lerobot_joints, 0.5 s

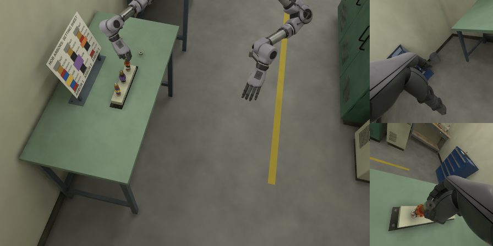R joints 14 23 78 59 -87 -80, 463 -343 169, -1 -1 -100, 25 97 -1, 22, tips 16 27 124, 22 65 125, 5 64 125, -12 43 56, -28 40 50. L joints -24 56 122 30 -53 33, 408 432 305, 0 0 -100, -100 0 0, 96, tips 15 12 123, 26 -105 124, 5 -106 125, -16 -106 122, -40 -102 103. Torso joints 738. Base. Camera 1473 570 1677, -45 -21 -87, -48 88 3
{"right_j1.pos": 14.3, "right_j2.pos": 23.3, "right_j3.pos": 77.9, "right_j4.pos": 58.7, "right_j5.pos": -87.0, "right_j6.pos": -80.0, "right_grip.pos": 23, "right_thumb_x.pos": 16.2, "right_thumb_y.pos": 27.3, "right_thumb_z.pos": 123.8, "right_index_x.pos": 22.0, "right_index_y.pos": 64.6, "right_index_z.pos": 125.2, "right_middle_x.pos": 5.0, "right_middle_y.pos": 63.9, "right_middle_z.pos": 124.7, "right_ring_x.pos": -11.8, "right_ring_y.pos": 43.0, "right_ring_z.pos": 56.1, "right_little_x.pos": -27.7, "right_little_y.pos": 40.0, "right_little_z.pos": 50.5, "left_j1.pos": -23.6, "left_j2.pos": 55.7, "left_j3.pos": 121.7, "left_j4.pos": 30.4, "left_j5.pos": -53.4, "left_j6.pos": 32.7, "left_grip.pos": 100, "left_thumb_x.pos": 15.0, "left_thumb_y.pos": 12.0, "left_thumb_z.pos": 123.1, "left_index_x.pos": 25.9, "left_index_y.pos": -105.4, "left_index_z.pos": 124.4, "left_middle_x.pos": 5.0, "left_middle_y.pos": -106.2, "left_middle_z.pos": 125.3, "left_ring_x.pos": -16.1, "left_ring_y.pos": -106.3, "left_ring_z.pos": 121.7, "left_little_x.pos": -39.7, "left_little_y.pos": -102.0, "left_little_z.pos": 103.2, "t1.pos": 738.3, "forward.pos": 0.0, "left.pos": 0.0, "turn_left.pos": 0.0}

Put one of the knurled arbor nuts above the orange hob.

{"right_j1.pos": -3.0, "right_j2.pos": 16.3, "right_j3.pos": 97.0, "right_j4.pos": 23.3, "right_j5.pos": -57.3, "right_j6.pos": -12.0, "right_grip.pos": 8, "right_thumb_x.pos": 16.3, "right_thumb_y.pos": 43.3, "right_thumb_z.pos": 119.8, "right_index_x.pos": 21.0, "right_index_y.pos": 55.7, "right_index_z.pos": 123.1, "right_middle_x.pos": 5.0, "right_middle_y.pos": 56.9, "right_middle_z.pos": 122.7, "right_ring_x.pos": -11.6, "right_ring_y.pos": 42.6, "right_ring_z.pos": 56.1, "right_little_x.pos": -27.7, "right_little_y.pos": 40.1, "right_little_z.pos": 50.4, "left_j1.pos": -23.4, "left_j2.pos": 55.5, "left_j3.pos": 121.7, "left_j4.pos": 30.3, "left_j5.pos": -53.6, "left_j6.pos": 32.6, "left_grip.pos": 100, "left_thumb_x.pos": 15.0, "left_thumb_y.pos": 11.9, "left_thumb_z.pos": 123.1, "left_index_x.pos": 25.9, "left_index_y.pos": -105.4, "left_index_z.pos": 124.4, "left_middle_x.pos": 5.0, "left_middle_y.pos": -106.2, "left_middle_z.pos": 125.3, "left_ring_x.pos": -16.1, "left_ring_y.pos": -106.3, "left_ring_z.pos": 121.7, "left_little_x.pos": -39.7, "left_little_y.pos": -102.0, "left_little_z.pos": 103.2, "t1.pos": 738.1, "forward.pos": 0.1, "left.pos": 0.0, "turn_left.pos": 0.0}
